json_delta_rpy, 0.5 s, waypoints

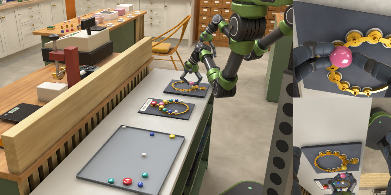R 700 -231 992, -14 22 -97, -84 -54 0, 126, tips 0 -75 146, 12 74 147, -12 74 147. L 554 30 875, -7 -4 -100, 81 58 -8, 22, tips 0 20 129, 12 -19 131, -12 -20 131. Base. Camera -712 1380 1608, 72 -57 -41, -62 -79 0

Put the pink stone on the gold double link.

{"right": {"position": {"x": 0.0, "y": -0.3, "z": -0.1}}, "left": {"position": {"x": 19.6, "y": -53.3, "z": -2.2}, "rotation": {"roll": -0.5, "pitch": -0.2, "yaw": -5.5}, "grip": 0.06, "thumb": {"thumb_x": 0.0, "thumb_y": -3.9, "thumb_z": -1.6}, "index": {"index_x": 0.0, "index_y": 3.0, "index_z": -0.8}, "middle": {"middle_x": 0.0, "middle_y": 2.9, "middle_z": -1.0}}, "base": {"forward": 0.1, "left": -0.1, "turn_left": 0.0}}
